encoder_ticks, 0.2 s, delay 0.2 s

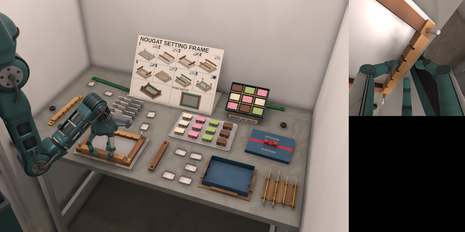R joints 7 -7 128 14 -99 155, 322 -19 51, -24 -8 -97, -89 -39 25, 46, tips 0 -33 152, 26 15 152, -26 15 152. Torso joints 744. Base. Camera -198 -873 1012, 57 53 -63, 68 -74 0
2130,1970,3508,2208,919,3809,46,0,-33,152,26,15,152,-26,15,152,744,0,0,2048

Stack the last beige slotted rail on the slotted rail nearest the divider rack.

2120,1991,3545,2206,859,3832,47,0,-33,152,28,16,152,-27,16,152,744,0,0,2048
